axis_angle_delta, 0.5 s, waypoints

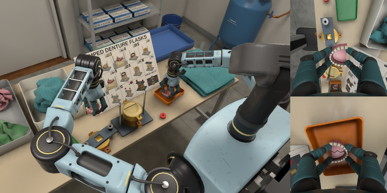R 517 -266 24, 0 0 -100, -100 5 0, 31, tips 19 -24 131, 19 24 130, -19 25 131, -19 -24 131. L 526 167 192, 0 1 -100, 100 4 0, 33, tips 19 25 130, 19 -24 131, -19 -25 131, -19 25 131. Base. Camera -21 401 900, 50 -46 -74, -62 -78 7

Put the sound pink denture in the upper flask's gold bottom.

right position: 0.0 -0.1 -0.1; rotation: 0.96 -0.27 -0.01 0.1; gripper: 1.6; thumb: 0.0 0.8 -0.2; index: 0.0 -1.4 -0.4; middle: 0.0 -1.7 -0.6; ring: 0.0 1.4 -0.4
left position: -2.5 -13.8 1.9; rotation: -0.08 0.06 -1.00 4.1; gripper: 1.8; thumb: 0.0 -0.8 -0.2; index: 0.0 1.5 -0.5; middle: 0.0 1.5 -0.4; ring: 0.0 -1.5 -0.4
base: 0.0 0.0 0.0
